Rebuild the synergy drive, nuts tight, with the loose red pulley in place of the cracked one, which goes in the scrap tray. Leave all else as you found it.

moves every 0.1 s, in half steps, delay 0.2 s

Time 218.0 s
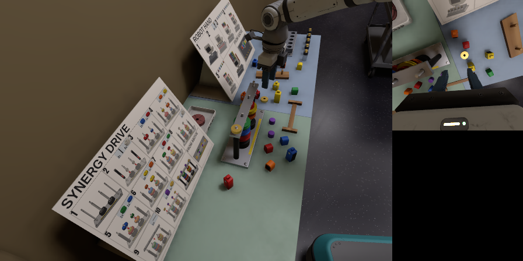C547 R546633426499600500553501585046e595539356

R499570513502478501500
R499540502
hold
hold
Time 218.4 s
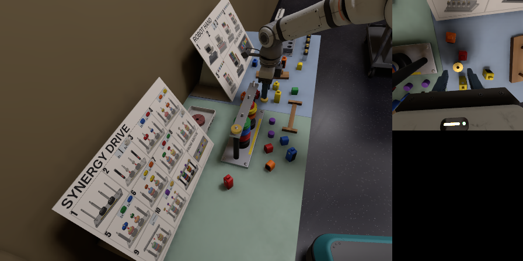C547 R546647430499600500538500593046e593548361

hold
hold
R499520502
R497540503
R497548503
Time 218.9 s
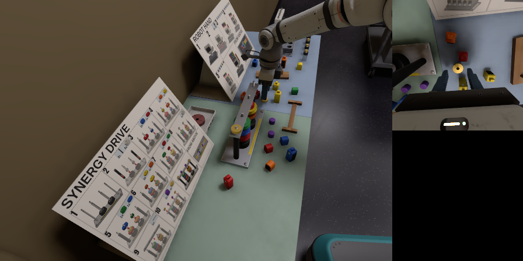C547 R546648430499600501538500593046e593548362

R497534501
R501518498
R500506500500498500500
R500500500
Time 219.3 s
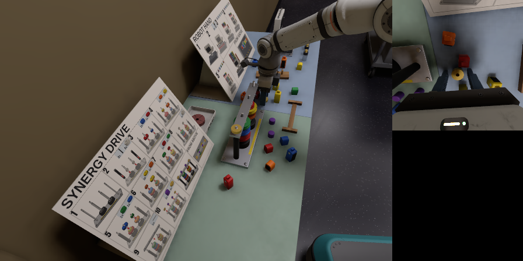C547 R546656430499600500538500593046e592552364

R500498500501500498460
R500500500500500500460
R500500500500500500460
R502500501500500500461
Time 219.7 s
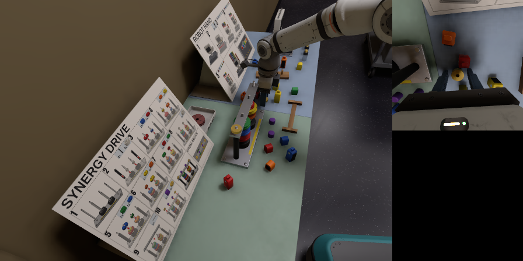C547 R545656430499600500537500593039e591552363

hold
hold
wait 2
R500478500500494500500
R500454500500484500500
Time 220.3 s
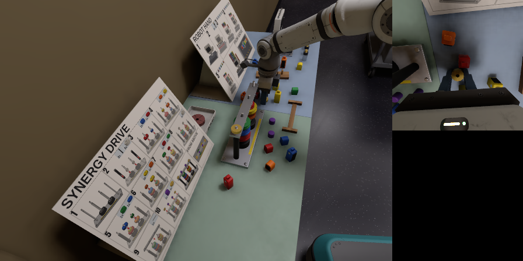C547 R546656430499600500537500593027e591552364

R498426499500454500500
R497412497500426500500
R495406496500404500500
R495412491500398500500
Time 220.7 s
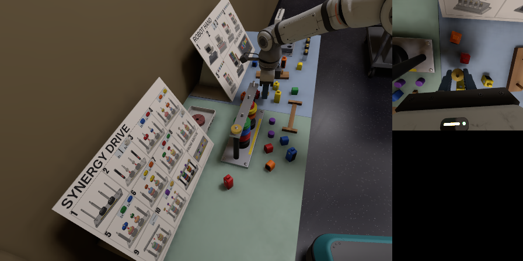C547 R545644430499600501509500600027e593546361

R494420489500394500500
R490426487500394500500
R485428483500394500500
R481432477500396500500
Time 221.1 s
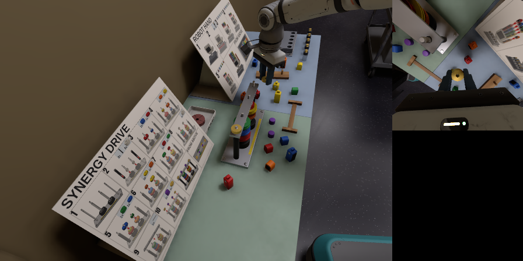C547 R544627428499600501441499581027e595539356

R476436469500396500500
R469444459500394500500
R457458446500396500500
R449476439500404500500
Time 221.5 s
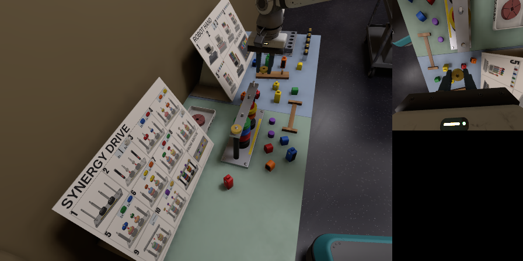C547 R539614422499600501402499522027e595534351

R457502446500428500500
R473520465500454500500
R489522485499478502500
hold
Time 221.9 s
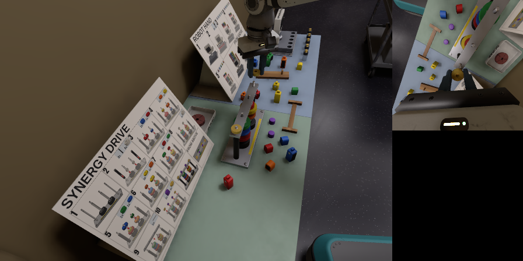C547 R531614412499600501405500470027e591531345

hold
hold
hold
R502510501
R502522501499500497500
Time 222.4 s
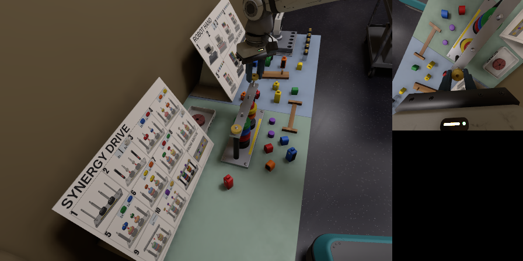C547 R530615412498600501406499467027e591531345

R502530501
R500528500500504500500
R500518500502528501500
R500504500500556500500
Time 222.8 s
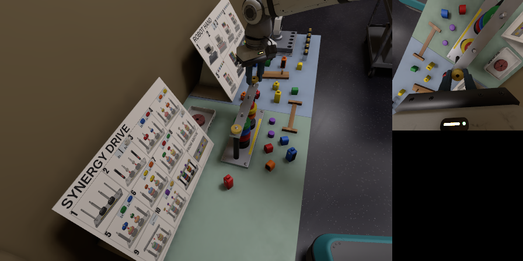C547 R531619412500600500406500467027e590533346

R501502503500586500500
R501502503500606500500
R501502503500618500500
R501502503500622500500
